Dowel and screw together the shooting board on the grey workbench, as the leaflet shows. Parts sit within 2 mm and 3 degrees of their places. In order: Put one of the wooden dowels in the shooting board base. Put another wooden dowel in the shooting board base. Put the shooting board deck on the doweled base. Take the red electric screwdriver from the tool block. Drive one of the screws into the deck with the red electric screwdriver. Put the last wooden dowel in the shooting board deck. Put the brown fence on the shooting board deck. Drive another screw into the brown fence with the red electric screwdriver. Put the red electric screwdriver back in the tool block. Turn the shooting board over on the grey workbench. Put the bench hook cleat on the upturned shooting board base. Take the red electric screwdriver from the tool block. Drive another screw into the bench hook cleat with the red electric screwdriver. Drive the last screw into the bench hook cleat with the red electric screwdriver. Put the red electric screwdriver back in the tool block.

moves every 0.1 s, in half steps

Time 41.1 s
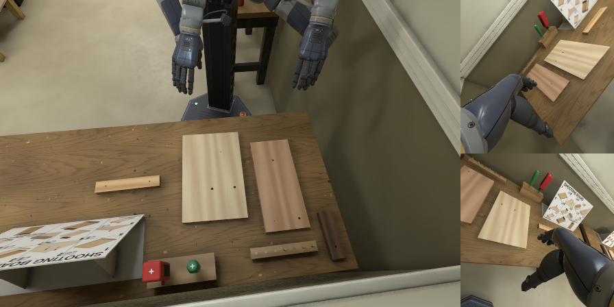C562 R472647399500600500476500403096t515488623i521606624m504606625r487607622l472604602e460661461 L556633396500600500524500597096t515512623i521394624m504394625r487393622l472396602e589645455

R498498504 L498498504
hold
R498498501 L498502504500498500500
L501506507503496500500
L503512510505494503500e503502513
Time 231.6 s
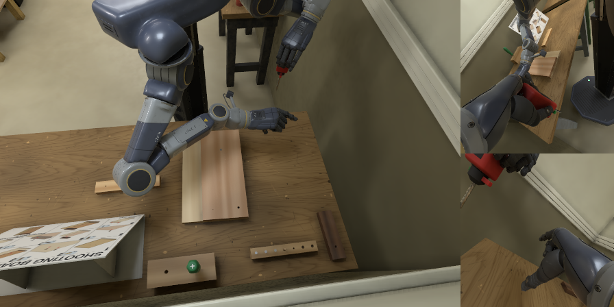C562 R547672371564577505576436507071t516488623i515605624m506543574r490540566l479539559e440646310 L550642419498600500561501579031t533476623i520427626m504433624r488438621l473415610e582642494

hold
hold
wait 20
R497500487497504503500t499505501i500496501 L502498490497498500500
R497500468494508508500t500514501i500485501 L509500477496496501500
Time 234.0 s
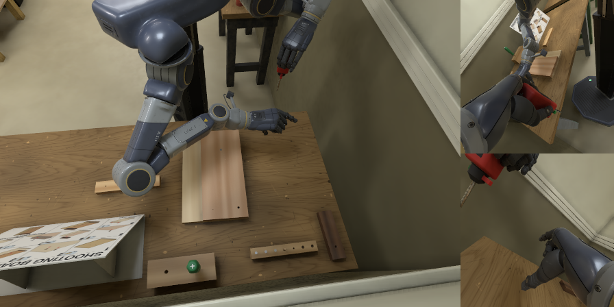C562 R547673370563577504577436506070t515489623i515605624m506543574r490540566l479539559e440645309 L550642419498600499561502579031t533476623i520427626m504433624r488438621l473415610e582642493

R499502446489512515500t500515500i500483498 L513502463493494501500
R501504429484518518500t500513496i500486494 L519506451492492499500
R501504416483522520500t500510491i501487483 L526508440490490500500
R501504411481522521500t500512483i501489485e530426470 L530510433488488502500
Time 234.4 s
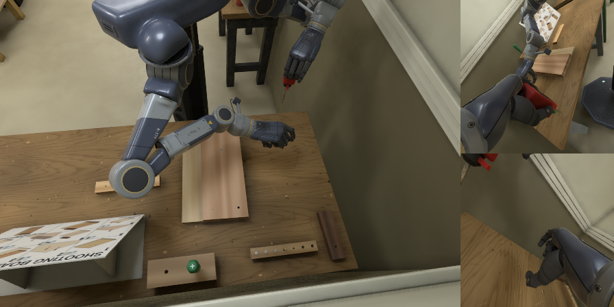C562 R547674352550585485586449501038t516509619i516580614m506543574r490540566l479539559e444633304 L556644406497600492555508583031t534476623i520427626m504433624r488438621l473415610e584644488

R501506411479522522500i501490489 L534510431486488501500e504514473
R500506412481522524500t501511490i501490497 L534510431486488501500e502512475
R498506413481524524500t501511497i501489500 L532512429487486500500e503514472
R500508415479524522500t501512499i500495500 L531512430487486500500e503516469
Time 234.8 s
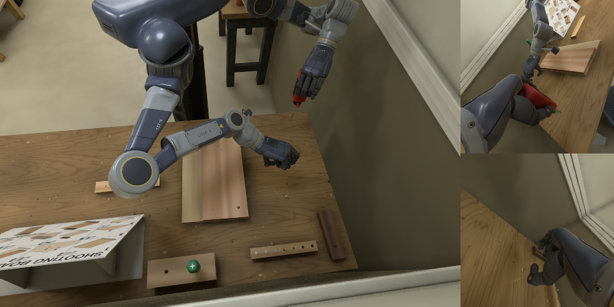C562 R547676331531589465593465492019t517522607i517568608m506543574r490540566l479539559e451617299 L564648389497598483546517587030t534476623i520427626m504434624r488438621l473415610e585647482

R500506415479522522500t501509500i501495500 L532512429486488501500e503516469
R500504412479522522500t499497499i500499499 L532512429484488500500t494460483m501512495
R501506411481524524500t499495500i500497500 L532510429484486500500
R504510411481524524500t500499500 L532510429486486501500
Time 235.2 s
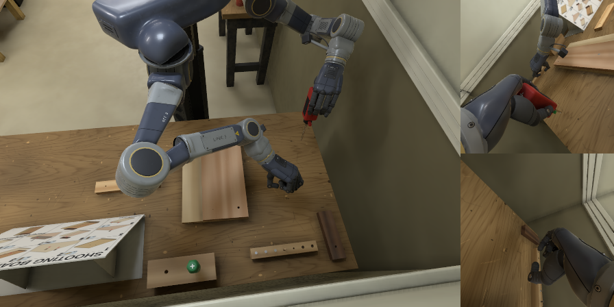C562 R547678311507586449596480480017t516523606i517566607m506543574r490540566l479539559e459608298 L572651373498596472538526589030t534476623i520427626m504434624r488438621l473415610e585651474

R504512411479522522500e551476502 L532510429487488500500
R504512411479522522500t501504500 L534510431487488500500
R501510411479522522500t500501500i500499500 L533512434484486500500
R500510412481522524500t500503499i500497499m500500498r500500499l500500499 L533512434484486500500e497510468
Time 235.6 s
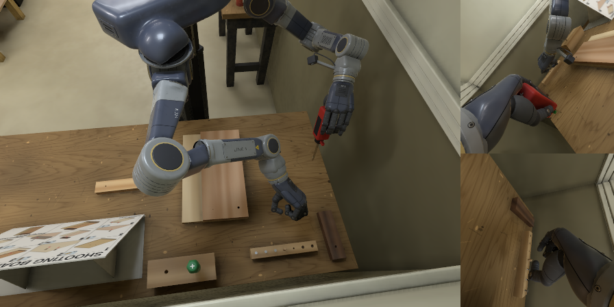C562 R547680290484576437594492466012t517527606i518565608m506543574r490540566l479539559e468604299 L580654357501593463529535589030t534476623i520427626m504434624r488438621l473415610e585653466

R500512415481522524500t500501500i500499500m500500501r500500501l500500501 L531508438486488501500e502504467
R500514422481520521500t500503499i500497499m500500499r500500499l500500499 L530504442487490500500e499504467
R502520439486514514500t501501500i500501500m500500501r500500501l500500501 L523502452490490500500e497504471
R503528456492508506500 L515502464492492499500e498504478
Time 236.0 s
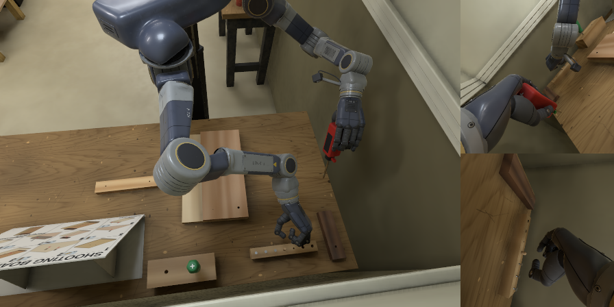C562 R548684273465565432589500454009t517529606i518563607m506543573r490540566l479539559e478606300 L586657344503590457522542588030t534476623i520427626m504434624r488438621l473415610e585654459

R501530470497504503500t500500501 L508498478493496501500e499504486
R500528482498500501500 L505496488496498501500e498500491
R501516492i500501500 L502496496497498500500t492460483
hold
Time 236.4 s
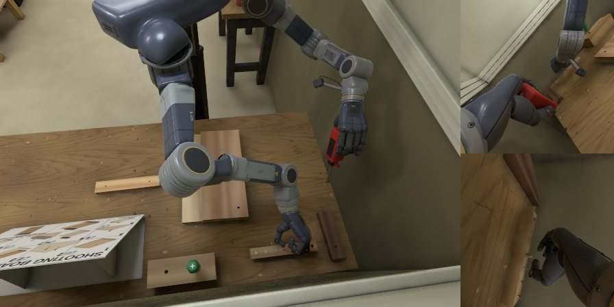C562 R548689269464564432588501453010t517529607i518564607m506543574r490540566l479539560e480610300 L587657341503589455520544588030t534476623i520427626m504434624r488438621l473415610e584655457

hold
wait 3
R498496501 L498496504
hold
L498496504
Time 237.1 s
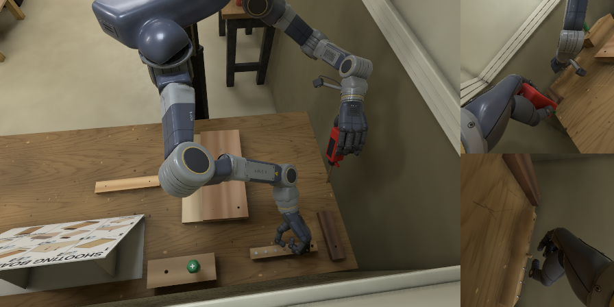C562 R548689269464564432588500453010t517529607i518565607m506543574r490540566l479539560e480610300 L587657342504589454520544587030t534476623i520427626m504434624r488438621l473415610e584655457

hold
hold
R497506503
R497514503
R497514503
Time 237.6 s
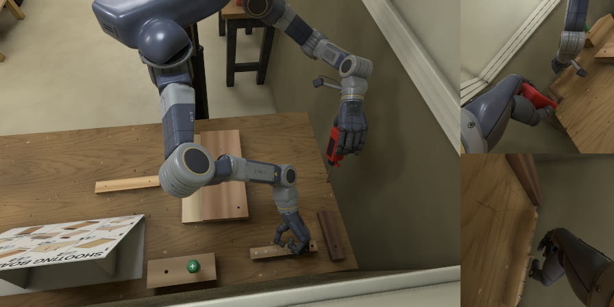C562 R548691269464564432588500453010t517529607i518565607m506543574r490540566l479539560e480611300 L587657342504589454520544587030t534476623i520427626m504434624r488438621l473415610e584655457

R497510503
R498508501
R498508501
hold
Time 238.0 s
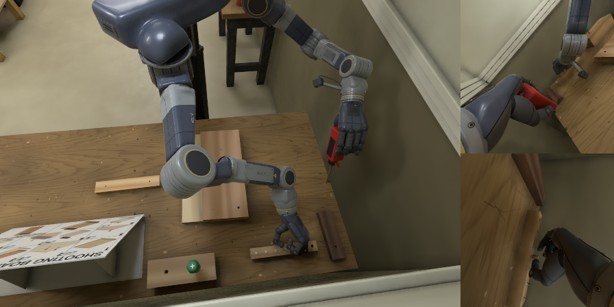C562 R548693269464564432588500453010t517529607i518565607m506543574r490540566l479539560e480613300 L587657342504589454520544587030t534476623i520427626m504434624r488438621l473415610e584655457

hold
hold
Rt500505500i500495501
R498500501
Ri500495500
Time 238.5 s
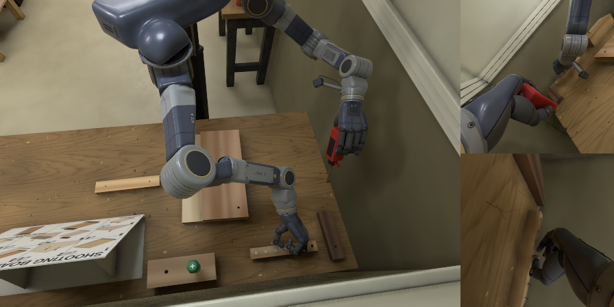C562 R548693269464564432588500453005t517532607i518562608m506543574r490540566l479539560e480613300 L587657342504589454520544587030t534476623i520427626m504434624r488438621l473415610e584655457

Ri501494500
Ri501494500
Rt500501500i501495500
Rt500502499i500494499
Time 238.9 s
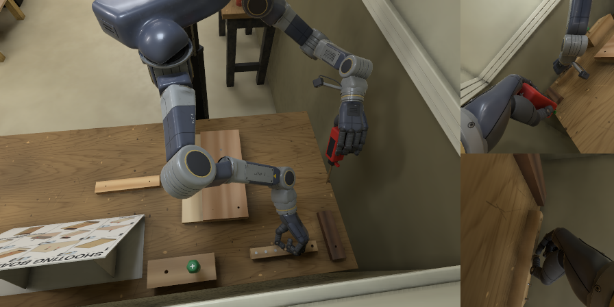C562 R548694269464564432588500453000t517535607i519556609m506543574r490540566l479539560e480613300 L587657342504589454520544587030t534476623i520427626m504434624r488438621l473415610e584655457

Rt500503499i500495499
Rt500503500
Rt500501499i500498498r500500499
Rt501503498i501496497m500500497r500500497l500500497
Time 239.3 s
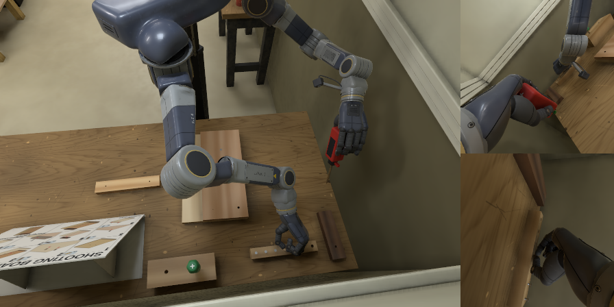C562 R548694269464564432588500453000t517535607i519553609m506543574r490540566l479539560e480613300 L587657342504589454520544587030t534476623i520427626m504434624r488438621l473415610e584655457

Rt501503497l501500497
Rt501505498i501495498m500500497r500500497
Rm500500497r500500497l501501498 Lt491460483i499529490m501512494
Rt500505498m500500497r500500497l500500498
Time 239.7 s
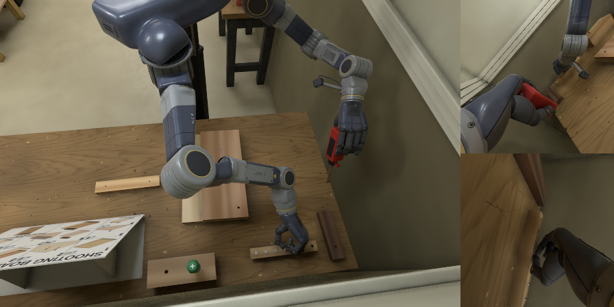C562 R548693269464564432588500453000t518535607i519553608m506543570r490540563l479539557e480613300 L587657342504589454520544587030t534476623i519427626m504434624r488438621l473415610e584655457

Rm500500497r500500497l500500498
Rm500500497r500500497l500500498 Li503526492
hold
Rm500500497r500501498l500501498
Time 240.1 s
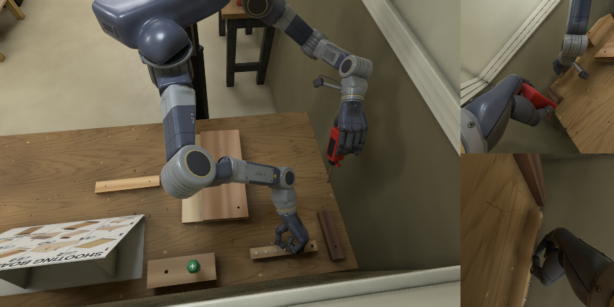C562 R548693269464564432588500453000t518535607i519553608m507543567r490540559l479540554e480613300 L587657342504589454520544587030t534476623i518428625m504434624r488438621l473415610e584655457

R500494503
R498490501 Lt491460483i501528491
R498484501m500501499r500501499l500501499
R497480503e503486500
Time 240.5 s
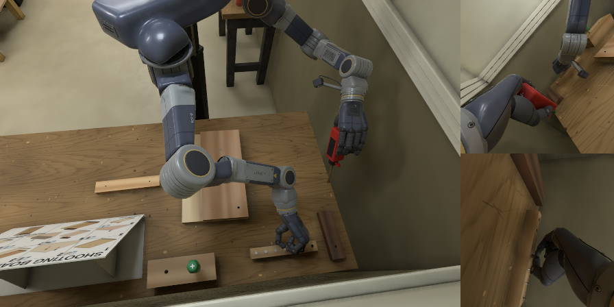C562 R548692269464564432588500453000t518535607i519553609m507544564r490541558l479541553e480612300 L587657342504589454520544587030t534476623i518428625m504434624r488438621l473415610e584655457

R498478504e504482502
R500484503
hold
hold
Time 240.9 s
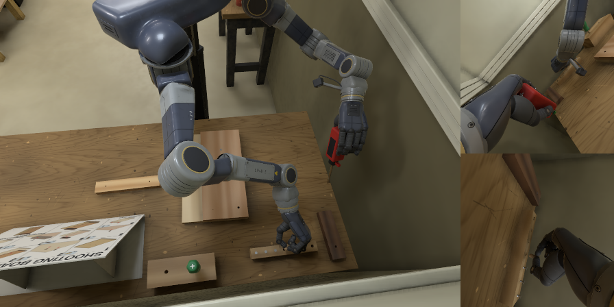C562 R548689269464564432588500453000t518535607i519553609m507544564r490541558l478541552e480609300 L587657342504589454520544587030t534476623i517428625m504434624r488438621l473415610e584655457

R498498501
hold
R491494508 Lt490460483i502527492
R480486519499498498500
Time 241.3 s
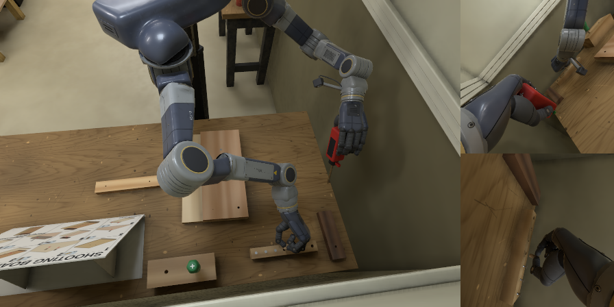C562 R547689270464564432588500453000t518535607i519553609m507544564r490541558l478541552e479609300 L587657342504589454520544587030t533476623i517428625m504434624r488438621l473415610e584655457

R466484534499494498500
R450490544498492501500e471486496
R440496553498492501500e469486497
R433498563498490501500e466490497
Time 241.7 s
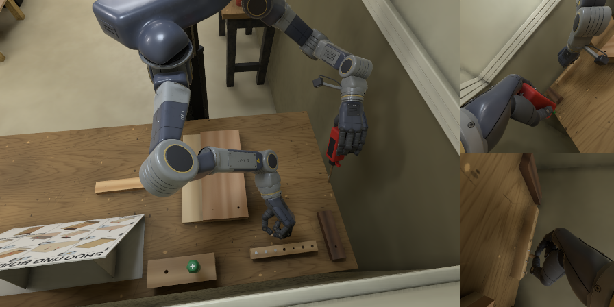C562 R535687280469563429591500459000t518535607i519553609m507544564r490541558l478541552e472606299 L587657342504589454520544587030t533476623i517428626m504434624r488438621l473415610e585655457

R427498568497490503500e463494497 L500496503
R425498570497490503500e455512496
R431500565498490501500e449528498
R442500553497492500500
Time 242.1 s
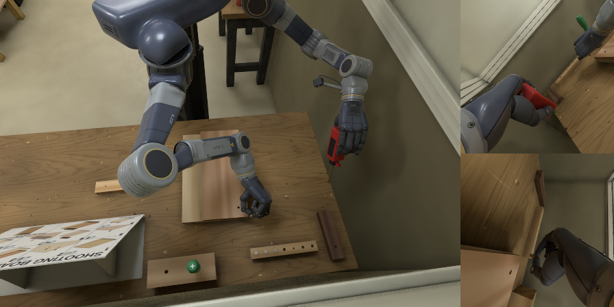C562 R520686294475562426594499467000t518535607i519553609m507544564r490541558l478541552e461607298 L587657342504589454520544587030t533476623i517428626m504434624r488438621l473415610e585655457

R455506540498494501500e472522500
R469506528e472528500
R477510522e476534502
R478512518
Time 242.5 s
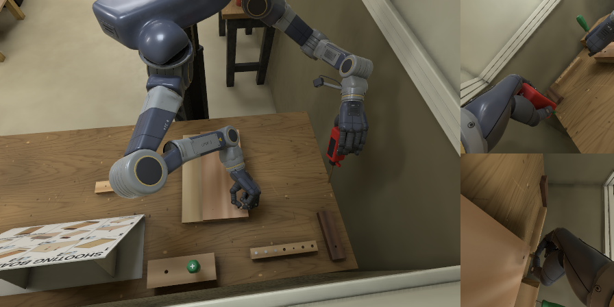C562 R514688300476562425595500469000t518535607i519553609m507544564r490541558l478541552e455613298 L587657342504589454520544587030t533476623i517428626m504434624r488438621l473415610e585655457

R483508514
hold
R498500504
hold
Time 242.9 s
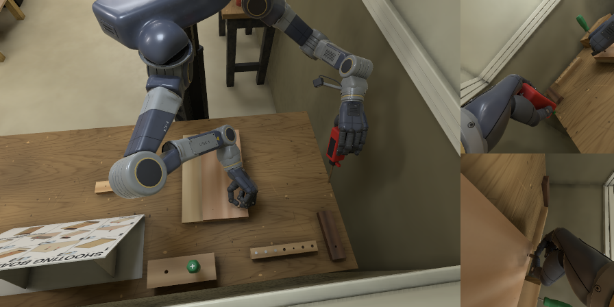C562 R512689301476561425595500469000t518535607i519553609m507544564r490541558l478541552e454615299 L587657342504589454520544587030t533476623i517428626m504434624r488438621l473415610e585655457

hold
hold
R498502501
R498504501
R498506501 Lt490460483i502528491
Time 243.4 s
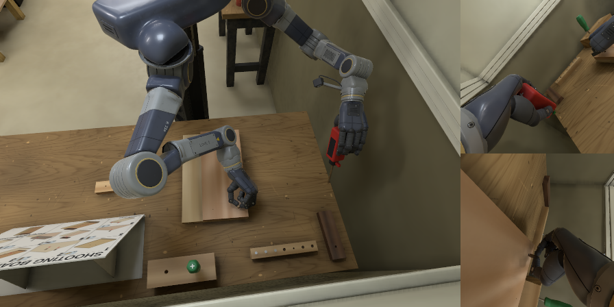C562 R512690301475561425595500469000t518535607i519553609m507544564r490541558l478541552e454616299 L587657342504589454520544587030t533476623i517428626m504434624r488438621l473415610e585655457

R500504503
R500502503
R498502501
R500504503
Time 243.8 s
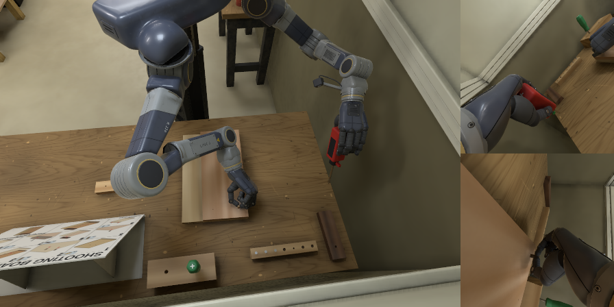C562 R512691301476562425595500469000t518535607i519553608m507544564r490541558l478541552e455616299 L587657342504589454520544587030t532476623i517428625m504433624r488438621l473415610e585655457

R500504503
hold
hold
hold
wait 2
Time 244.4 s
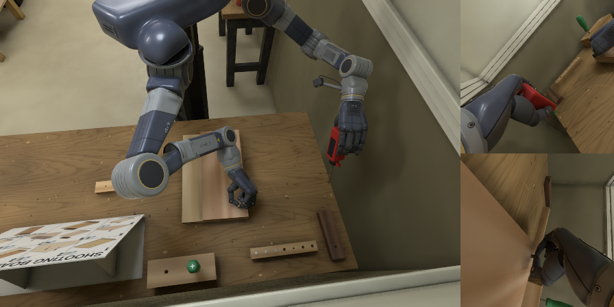C562 R512691301475561425595500469000t517535607i519553608m507544564r490541558l478541552e455617299 L587657342504589454520544587030t532476623i517428625m504433624r488438621l473415610e585655457

R498498501
hold
hold
hold
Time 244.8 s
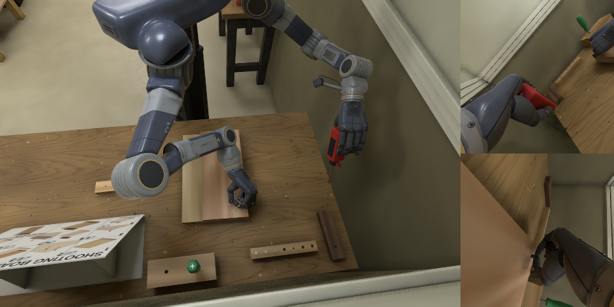C562 R512691301475562425595500469000t517535607i519553609m507544564r490541558l478541552e455617299 L587657342504589454520544587030t532476623i517428625m504433624r488438621l473415610e585655457

Rt500503499i500498499
Rt500501500i500499500
Rt500499500i500501500
Rt500497500i500503500
Rt500495501i500504500
Rt500493500i499509500m500500502r500500501l500499501
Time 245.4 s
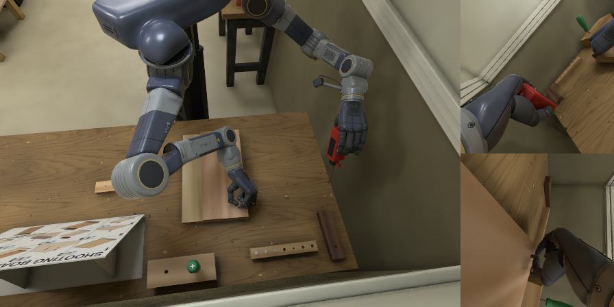C562 R512691301476561425595500469002t517532607i519555609m507544564r490541558l478541552e455617299 L587657342504589454520544587030t532476623i517428625m504433624r488438621l473415610e585655457

Rt500494500i499510500m500499505r500498503l500499504
Rt500498499i499508499m500500506r500499506
Rm500500506
Rt500502500m500500505r500500504l500500502
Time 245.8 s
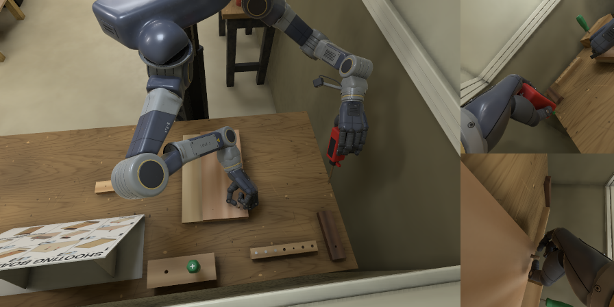C562 R512691301475561425595500469011t517528606i518565608m507544570r490540563l478540556e455617299 L587657342504589454520544587030t532476623i517428625m504433624r488438621l473415610e585655457

R500500503e493510501
Rm500500502r500500502l500500502e468534508
Rm500500501r500500502e447552515
Rl501499502e443558522
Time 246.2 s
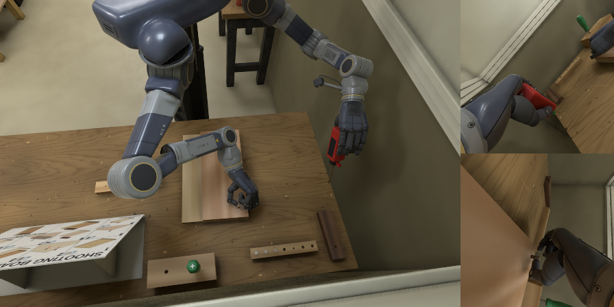C562 R513691301475562425595500469010t517529607i518565608m507544573r490540565l478540558e448623300 L587657342504589454520544587030t532476623i517428625m504433624r488438621l473415610e585655457

Re444562526
Re446560532
R498498501504498499500e456538526
R497496500510500497500
